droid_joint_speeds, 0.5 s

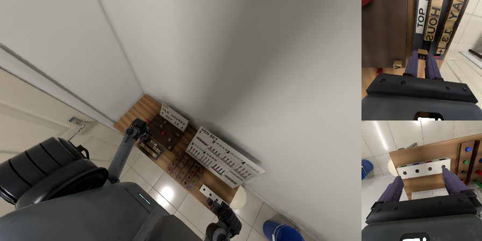R joints -46 -6 2 125 13 -78 -18, 159 -260 139, 0 0 -100, 0 100 0, 94. L joints -22 -4 28 98 -16 -84 76, 212 386 60, -16 1 -99, -99 3 16, 21. Torso joints 663. Base. Head 37 69. Camera 205 34 970, 29 22 -93, 60 -80 0

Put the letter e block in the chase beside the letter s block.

[0.00, 0.00, 0.00, 0.00, 0.00, 0.00, 0.00, 0.00, -0.04, 0.02, -0.05, -0.07, 0.04, 0.08, 0.03, 0.87, 0.000, 0.000, 0.000, 0.000, 0.00, 0.00]
